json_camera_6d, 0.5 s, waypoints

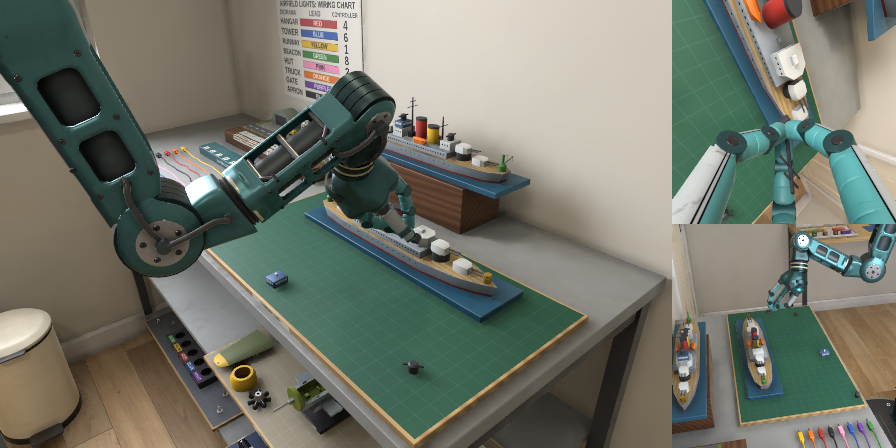R 104 5 760, 58 53 62, 81 -27 -52, 0, tips 0 -4 152, 7 4 153, -10 6 152. Base. Camera 491, -5 -89 -46
{"arm": {"position": [0.104, 0.005, 0.760], "rotation": [0.106, -0.805, 0.584, 0.811, -0.270, -0.519], "gripper": 0.000, "thumb": [0.000, -0.004, 0.152], "index": [0.007, 0.004, 0.153], "middle": [-0.010, 0.006, 0.152]}, "base": [0.000, 0.000, 0.000]}

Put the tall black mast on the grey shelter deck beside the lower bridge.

{"arm": {"position": [0.119, -0.023, 0.812], "rotation": [0.903, -0.363, 0.229, 0.381, 0.433, -0.817], "gripper": 0.000, "thumb": [0.000, -0.002, 0.150], "index": [0.001, 0.001, 0.150], "middle": [-0.004, 0.003, 0.150]}, "base": [0.000, 0.000, 0.000]}
